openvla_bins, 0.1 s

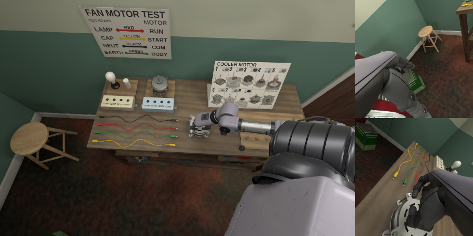R 122 60 890, 1 42 91, -99 -11 6, 8, tips 16 30 109, 22 62 110, 5 43 74, -11 40 66, -27 38 60. L -314 637 536, 0 42 91, 91 38 -18, 96, tips 15 12 123, 26 -105 124, 5 -106 125, -16 -106 122, -40 -102 103. Base. Head -57 65. Camera 953, 0 -42 -91

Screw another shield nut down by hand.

124 128 128 128 115 101 21 128 128 128 128 128 128 128 128 128 128 128 128 128 128 128 128 128 128 128 128 128 255 128 128 128 128 128 128 128 128 128 128 128 128 128 128 128 128 128 128 128 128
